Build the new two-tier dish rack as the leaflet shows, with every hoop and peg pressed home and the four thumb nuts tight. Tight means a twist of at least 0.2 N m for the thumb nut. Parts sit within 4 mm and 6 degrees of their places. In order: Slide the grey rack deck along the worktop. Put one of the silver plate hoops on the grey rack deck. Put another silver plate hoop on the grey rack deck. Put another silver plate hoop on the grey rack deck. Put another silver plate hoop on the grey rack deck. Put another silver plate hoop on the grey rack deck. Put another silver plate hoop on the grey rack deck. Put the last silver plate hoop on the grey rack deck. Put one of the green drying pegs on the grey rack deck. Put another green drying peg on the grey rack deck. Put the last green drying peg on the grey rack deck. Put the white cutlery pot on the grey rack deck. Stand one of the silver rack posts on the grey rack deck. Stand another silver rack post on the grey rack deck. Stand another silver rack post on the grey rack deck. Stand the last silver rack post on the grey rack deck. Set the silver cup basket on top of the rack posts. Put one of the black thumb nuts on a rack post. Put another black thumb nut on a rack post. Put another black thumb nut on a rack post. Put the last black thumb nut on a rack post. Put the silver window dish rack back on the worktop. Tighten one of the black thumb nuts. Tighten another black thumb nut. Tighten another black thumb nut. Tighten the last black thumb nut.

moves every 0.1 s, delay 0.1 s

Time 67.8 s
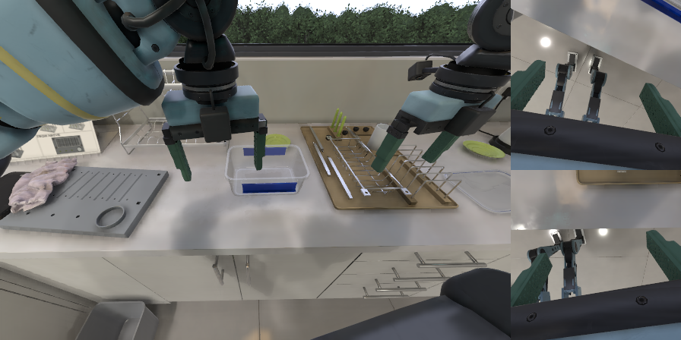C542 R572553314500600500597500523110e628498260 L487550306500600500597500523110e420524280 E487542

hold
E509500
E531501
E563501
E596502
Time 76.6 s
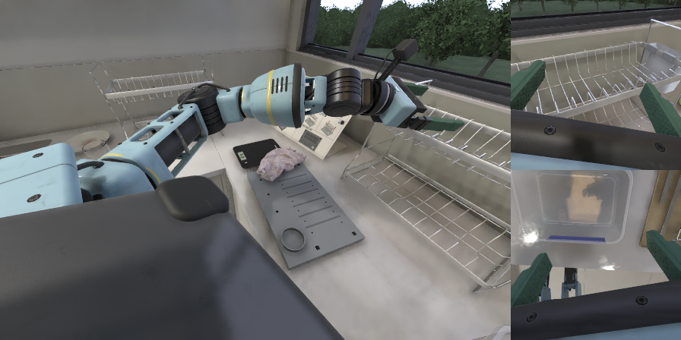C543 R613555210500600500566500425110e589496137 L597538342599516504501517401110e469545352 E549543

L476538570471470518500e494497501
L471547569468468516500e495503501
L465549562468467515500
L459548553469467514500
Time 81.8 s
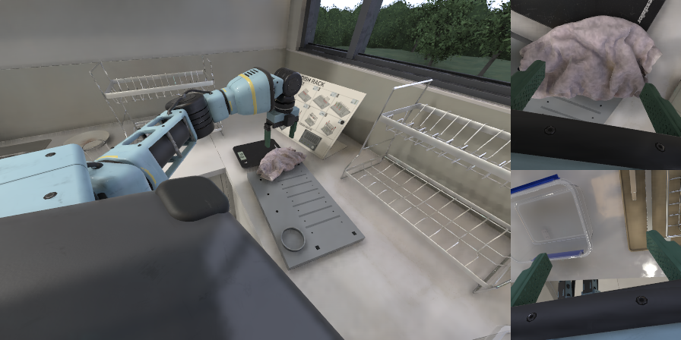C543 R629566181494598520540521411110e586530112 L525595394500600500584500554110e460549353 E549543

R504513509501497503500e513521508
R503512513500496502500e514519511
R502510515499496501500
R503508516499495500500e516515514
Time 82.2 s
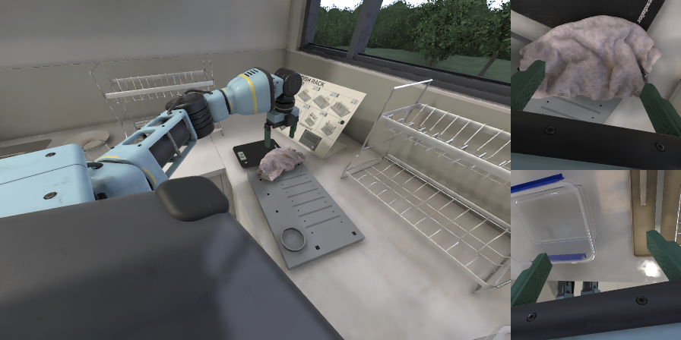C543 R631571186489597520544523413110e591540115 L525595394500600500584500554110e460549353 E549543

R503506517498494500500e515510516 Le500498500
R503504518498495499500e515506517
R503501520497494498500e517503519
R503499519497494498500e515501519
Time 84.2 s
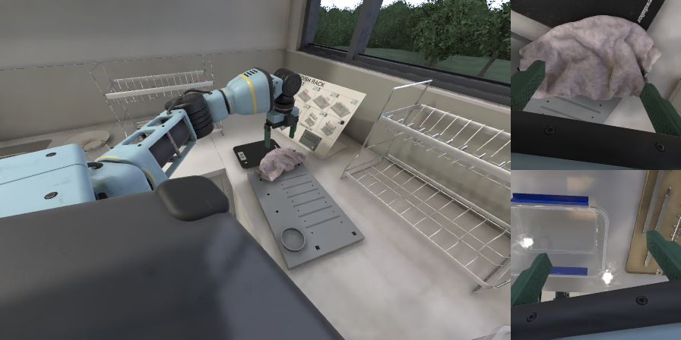C543 R635568208500600500565500424110e609540140 L525595394500600500584499554110e460549353 E549543

R490504510500496500480 L504501490500499500500
R477508521500491500500 L508502480500498500500
R466510529500487500500 L509504477500497500500
R459512534500484500500 L509504478500497500500
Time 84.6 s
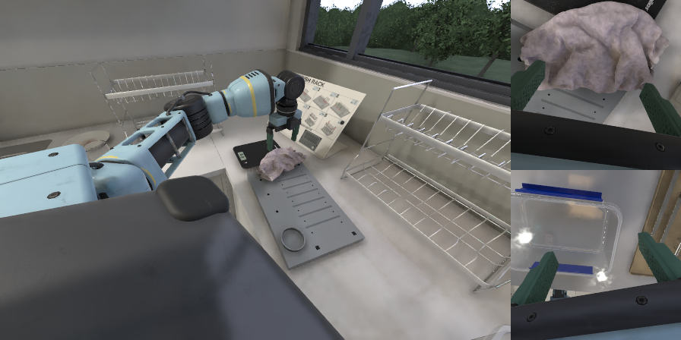C543 R628570214500600500572500431090e610540142 L527596388500600501583499555110e459550353 E549543

R456514538500483500500 L509504477500497500500
R456514540500483500500e510499533 L509504476499497500500
R456515540501482501500 L509503475499498500500
R455515540501482501500 L509503475500498500500
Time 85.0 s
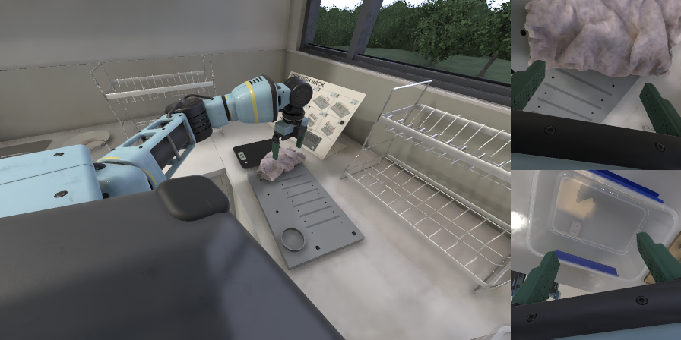C543 R609577231501600500588499452090e615541155 L531598378500600500581499559110e458552353 E549543

R455516540500482501500 L508505476500498500500
R455514541500482500500e504502551 L507504480500498500500
R455514540500483500500 L504502488e502500501
R455514539500483500500 L501500496499499500500
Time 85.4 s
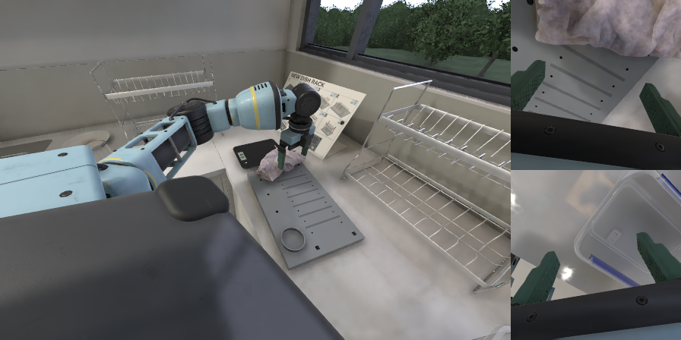C543 R589583249500600500598499478090e617542176 L535599368500600501579499561110e459554353 E549543

R455514538501482500500
R456515538501482501500 L500501500
R456514540500483501500
R455515541500483500500e477504555
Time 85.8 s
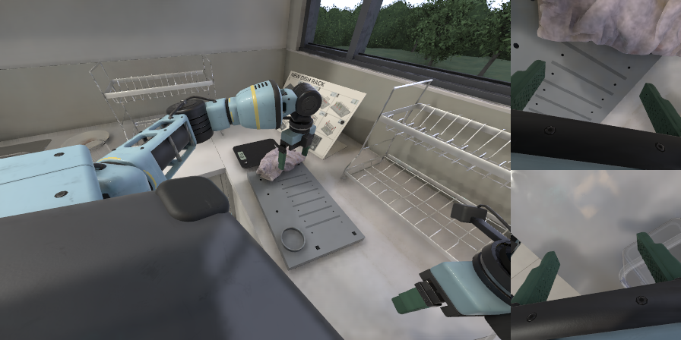C543 R569589266500600500600500505090e613544200 L535599368500600500578500562110e459553353 E549543

R454515540501482500500e473503552
R455515539501482500500e470506548
R455516539501483500500e466508546
R456515540501483500500e463507543
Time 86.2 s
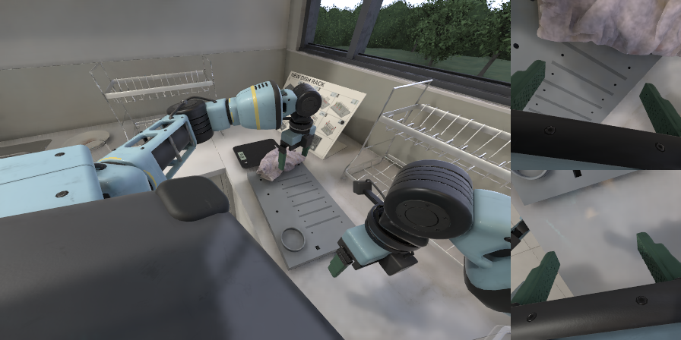C543 R549596284500600499595500532090e602547224 L535599368500600500578500562110e459553353 E549543

R457515539501483500500e461506539
R460513536501484500500e460504534
R468510529501487500500
R477507520501490501500
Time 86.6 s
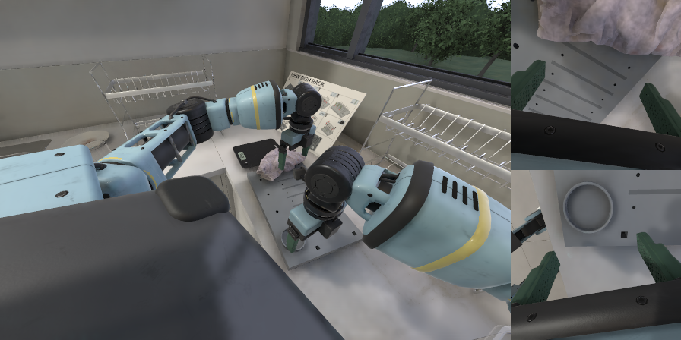C543 R530602300501600500584500554090e584550242 L535599368500600500578500562110e459553353 E549543

R489505510
R498501503500499500500
hold
hold
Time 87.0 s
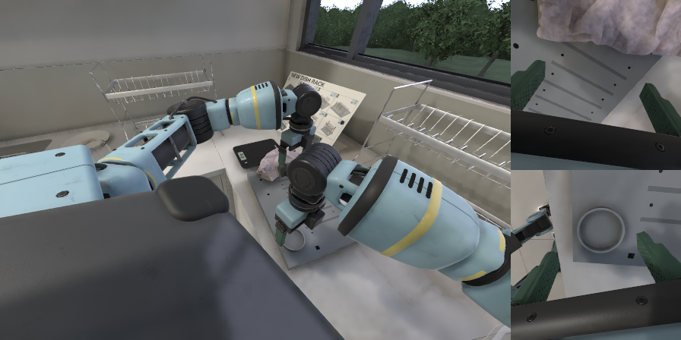C543 R526604304500600500580500560090e577551247 L535599368500600500578500562110e459553353 E549543

R501511501 L499511501
R502522503 L499522501
R503526503 L499527501
R503524502501500500500 L499525502
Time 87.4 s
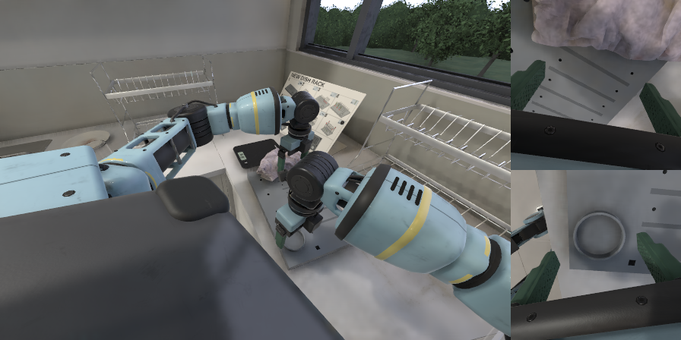C543 R526612305500600500580500560090e577555246 L534607368500600500578500562110e459556353 E549543

R503521501 L499522501
R501516501 L500519501
R501509501 L500516501
R500503500 L500513500
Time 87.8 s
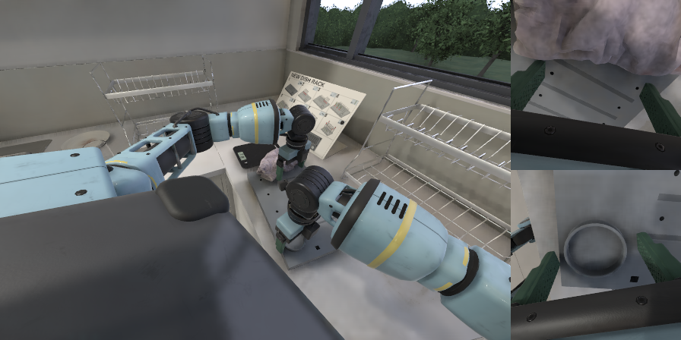C543 R527619305500600501580500560090e577559246 L534615369500600500578500562110e459559352 E549543

L500507500
hold
L500500500
hold
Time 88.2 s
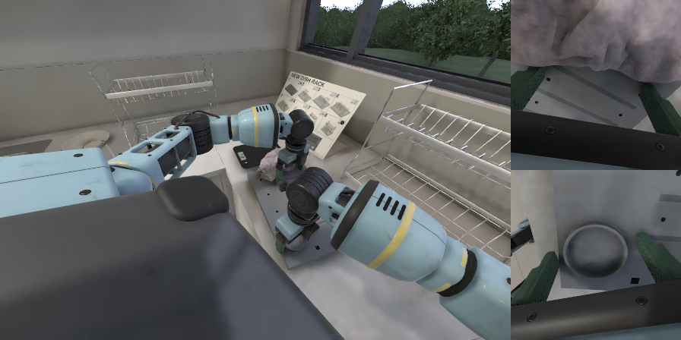C543 R527619305500600501580500560090e577559246 L534618369500600500578500562110e459561352 E549543

R500500500500500500460
R500500500500500500460
R500500500500500500460
R500500500500500500460
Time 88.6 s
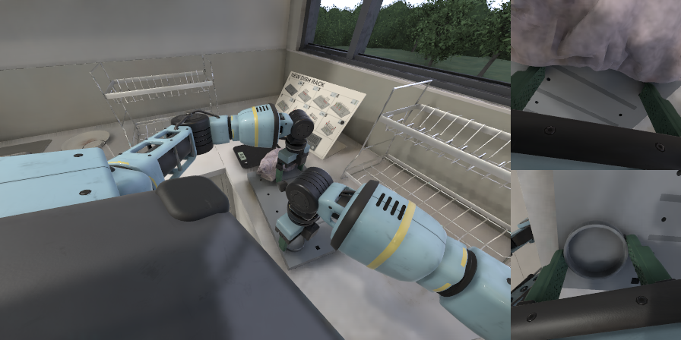C543 R527619305500600501580500560067e577559246 L534618369500600500578500562110e459561352 E549543

R500500500500500500490
R500500500500500500490
R500500500500500500490
hold
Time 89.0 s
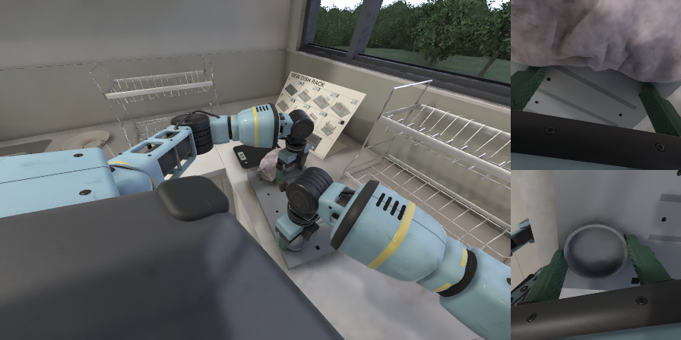C543 R527619305500600501580500560067e577559246 L534618369500600500578500562110e459561352 E549543

hold
hold
hold
R503500494
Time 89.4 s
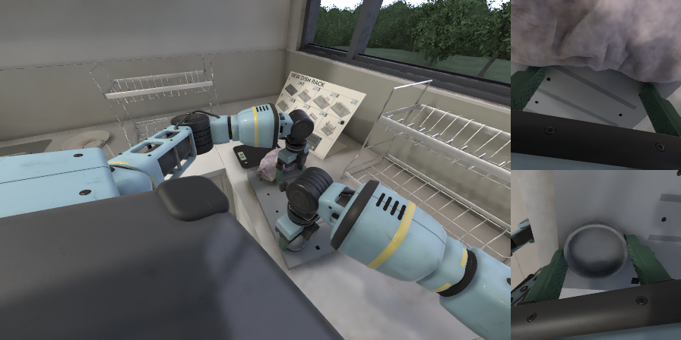C543 R527619305500600501580500560067e577559246 L534618369500600500578500562110e459561352 E549543

R505500488e511497494
R507500485
R507500484
R507500484
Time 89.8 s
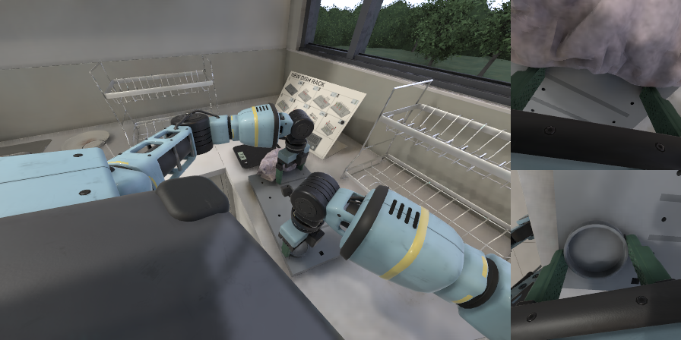C543 R529619301500600501580500560067e580558243 L534618369500600500578500562110e459561352 E549543

R506500485
R504500491
hold
hold
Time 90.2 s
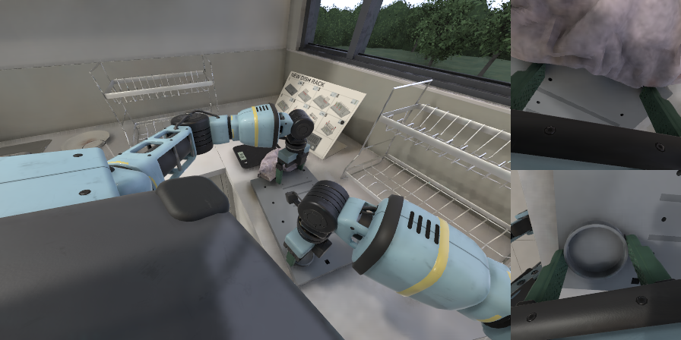C543 R531619296499600501580500560067e585559240 L534618369500600500578500562110e459561352 E549543

hold
hold
hold
R505500488
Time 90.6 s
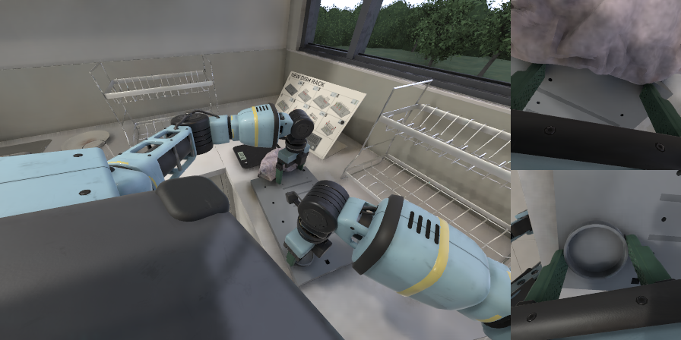C543 R531619296500600501580500560067e585559240 L534618369500600500578500562110e459561352 E549543

R510500477
R513500471499499499500
R513500471
R512500471e519498481
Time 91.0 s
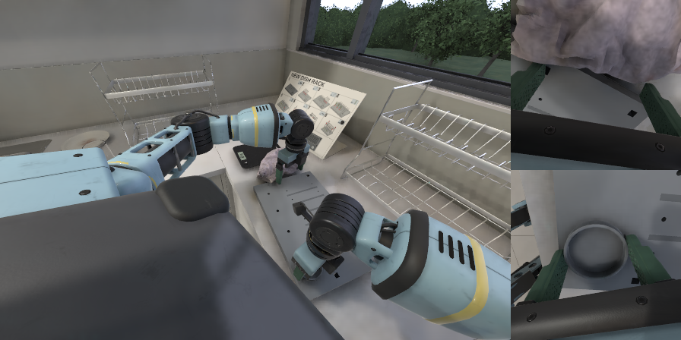C543 R535619287500600501580500561067e590559235 L534618369500600500578500562110e459561352 E549543

R512500472500499499500e518496481
R512500471e517497480
R512500471500499499500e516498480
R512500471
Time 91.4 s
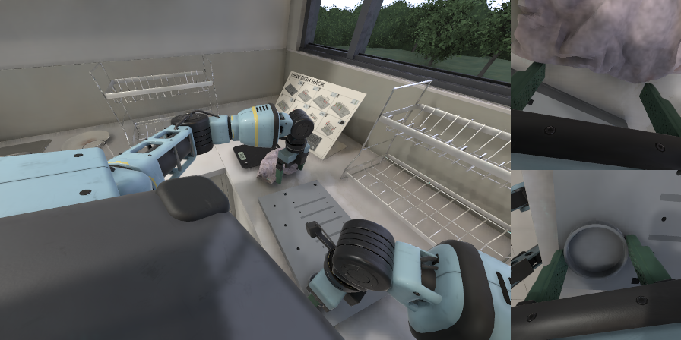C543 R540619274500600501579500561067e599559226 L534618369500600500578500562110e459561352 E549543

R512500472500499499500
R512500474
R511500476499499499500
R507500485
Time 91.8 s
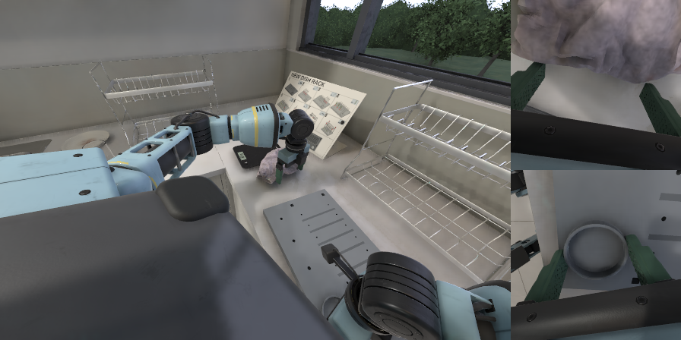C543 R545619263500600501578500562067e606558216 L534618369500600500578500562110e459561352 E549543

hold
hold
hold
hold
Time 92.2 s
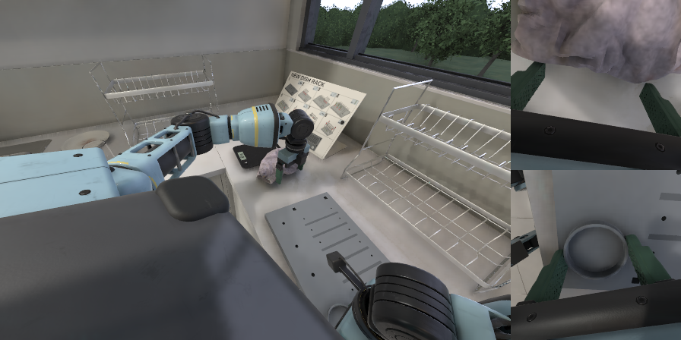C543 R546619260500600501578500562067e607558213 L534618369500600500578500562110e459561352 E549543

hold
hold
hold
hold
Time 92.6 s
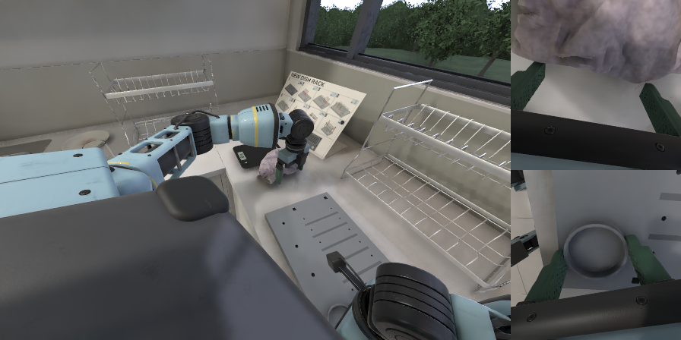C543 R546619260500600501578500562067e607558213 L534618369500600500578500562110e459561352 E549543

hold
hold
R500499500500500500522
hold
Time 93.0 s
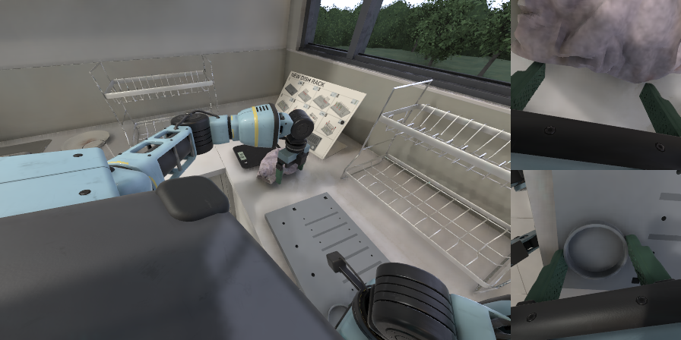C543 R546619260500600501578500562067e607558213 L534618369500600500578500562110e459561352 E549543

hold
hold
hold
hold
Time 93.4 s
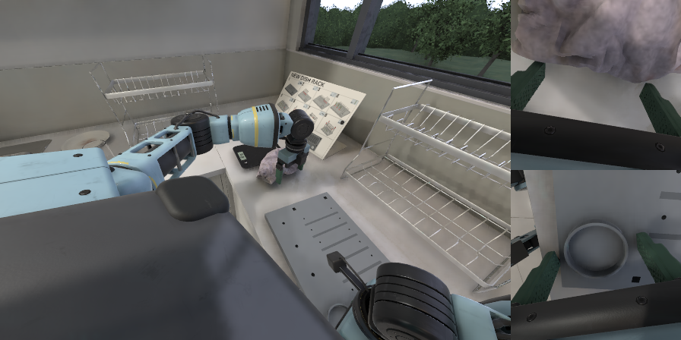C543 R546619260500600501578500562089e607558213 L534618369500600500578500562110e459561352 E549543

hold
hold
hold
R502487498 L500489499
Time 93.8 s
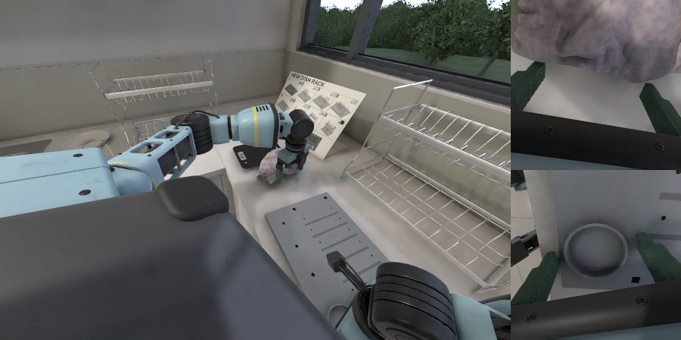C543 R546619260500600501578500562089e607558213 L534618369500600500578500562110e459561352 E549543

R506473494500502500500 L501478497
R518466483500510500500 L501470496e500485502
R529465472500517500500 L499468494
R535464468499520500500 L494468488
